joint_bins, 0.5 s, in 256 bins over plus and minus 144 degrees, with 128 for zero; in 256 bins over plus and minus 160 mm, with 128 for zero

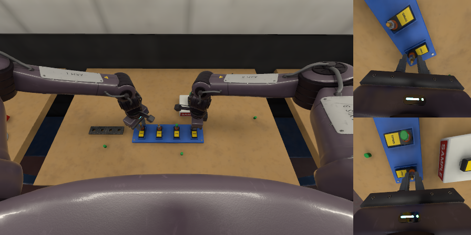R joints 80 25 -109 91 -68 -9 -110, 450 -90 63, 0 -1 -100, 100 -7 0, 13. L joints 92 34 -126 98 -55 -3 -152, 450 180 61, 0 0 -100, -83 56 0, 27. Torso joints 871. Base. Head 0 60. Camera 124 0 706, 50 0 -86, 0 -100 0

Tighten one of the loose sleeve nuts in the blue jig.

122 129 136 127 123 123 179 0 121 131 138 127 122 124 176 54 127 128 128 128 128 128
